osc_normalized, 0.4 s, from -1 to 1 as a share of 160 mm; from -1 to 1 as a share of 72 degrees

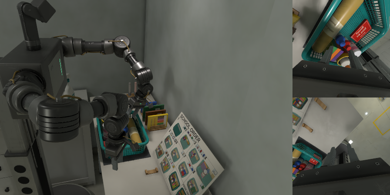R 428 -382 1103, 0 0 -100, -42 -91 0, 36. L 496 92 1002, -41 -8 -91, -70 -61 37, 50. Base. Camera 452 -1072 1820, 10 86 -51, 100 -9 4

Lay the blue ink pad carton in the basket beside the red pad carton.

[0.000, 0.000, 0.000, 0.000, 0.000, 0.000, 0.34, 0.319, 0.558, 0.027, 0.122, -0.096, 0.286, 0.10, 0.000, 0.000, 0.000]
